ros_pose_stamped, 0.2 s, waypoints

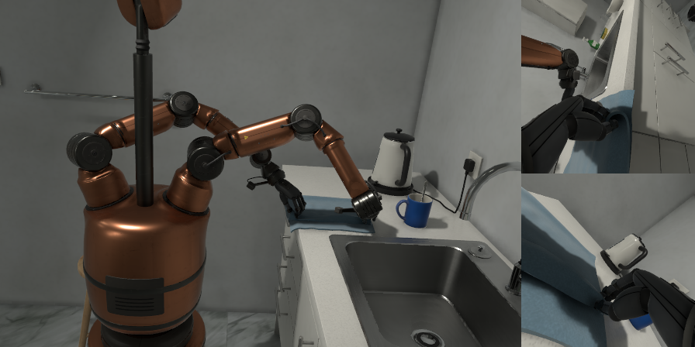R 41 -706 936, 38 -17 -91, 83 -38 42, 4, tips 15 31 104, 18 47 106, 4 49 106, -11 48 103. L 68 -466 930, 4 -26 -97, 67 72 -17, 0, tips 17 -43 102, 18 -58 106, 4 -50 103, -11 -53 103. Camera -1311 -255 1590, 93 -6 -35, -4 -100 7
right_pose: {position: {x: 0.0407, y: -0.7060, z: 0.9360}, orientation: {x: 0.821, y: 0.529, z: 0.117, w: 0.181}}
right_gripper: {position: 0.0042}
right_thumb: {thumb_x: 0.0148, thumb_y: 0.0312, thumb_z: 0.1045}
right_index: {index_x: 0.0181, index_y: 0.0474, index_z: 0.1065}
right_middle: {middle_x: 0.0038, middle_y: 0.0486, middle_z: 0.1060}
right_ring: {ring_x: -0.0113, ring_y: 0.0475, ring_z: 0.1032}
left_pose: {position: {x: 0.0680, y: -0.4658, z: 0.9297}, orientation: {x: 0.354, y: 0.926, z: -0.115, w: 0.063}}
left_gripper: {position: 0.0000}
left_thumb: {thumb_x: 0.0172, thumb_y: -0.0435, thumb_z: 0.1018}
left_index: {index_x: 0.0176, index_y: -0.0584, index_z: 0.1056}
left_middle: {middle_x: 0.0036, middle_y: -0.0502, middle_z: 0.1034}
left_ring: {ring_x: -0.0109, ring_y: -0.0533, ring_z: 0.1028}

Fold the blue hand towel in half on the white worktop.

right_pose: {position: {x: 0.0403, y: -0.7080, z: 0.9356}, orientation: {x: 0.822, y: 0.528, z: 0.115, w: 0.181}}
right_gripper: {position: 0.0362}
right_thumb: {thumb_x: 0.0124, thumb_y: 0.0134, thumb_z: 0.1041}
right_index: {index_x: 0.0171, index_y: 0.0644, index_z: 0.1049}
right_middle: {middle_x: 0.0031, middle_y: 0.0639, middle_z: 0.1050}
right_ring: {ring_x: -0.0108, ring_y: 0.0587, ring_z: 0.1022}
left_pose: {position: {x: 0.0691, y: -0.4644, z: 0.9281}, orientation: {x: 0.356, y: 0.925, z: -0.113, w: 0.062}}
left_gripper: {position: 0.0362}
left_thumb: {thumb_x: 0.0124, thumb_y: -0.0131, thumb_z: 0.1040}
left_index: {index_x: 0.0179, index_y: -0.0623, index_z: 0.1049}
left_middle: {middle_x: 0.0037, middle_y: -0.0642, middle_z: 0.1052}
left_ring: {ring_x: -0.0103, ring_y: -0.0611, ring_z: 0.1017}
